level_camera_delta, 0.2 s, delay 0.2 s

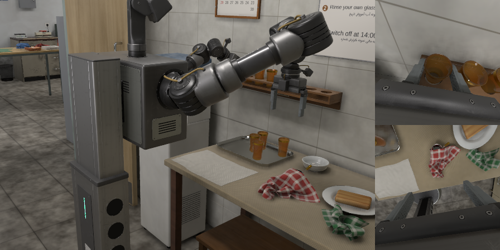R 369 352 1298, 0 100 0, 64 0 -77, 110. L 282 306 2005, 66 53 54, 63 0 -78, 53. Base. Camera 689, 1 31 95, 100 -2 0

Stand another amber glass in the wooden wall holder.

R500500500 L500500500500500500515 B500500500
